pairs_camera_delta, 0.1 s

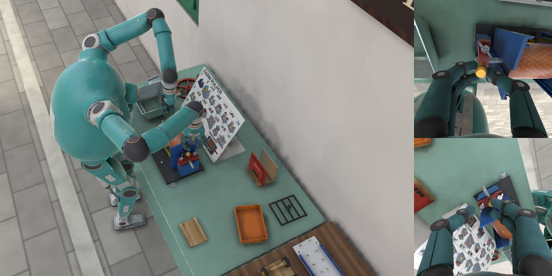R -58 37 1671, -4 63 77, -100 -2 -3, 26, tips 0 -22 146, 12 22 147, -12 21 147. L -191 -115 1892, -9 72 69, 48 64 -60, 11, tips 0 13 145, 12 -18 146, -12 -12 146. Base. Camera 1581, 4 -63 -77

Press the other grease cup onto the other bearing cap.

R: position x=+0 y=+0 z=+0 grip=+1 thumb thumb_x=+0 thumb_y=+0 thumb_z=+0 index index_x=+0 index_y=+0 index_z=+0 middle middle_x=+0 middle_y=+0 middle_z=+0 | L: position x=-2 y=+13 z=+0 rotation rx=-0.6 ry=+0.8 rz=+0.5 grip=-11 thumb thumb_x=+0 thumb_y=-9 thumb_z=-3 index index_x=+0 index_y=+9 index_z=-3 middle middle_x=+0 middle_y=+6 middle_z=-2 | base forward=+0 left=+0 turn_left=+0.0
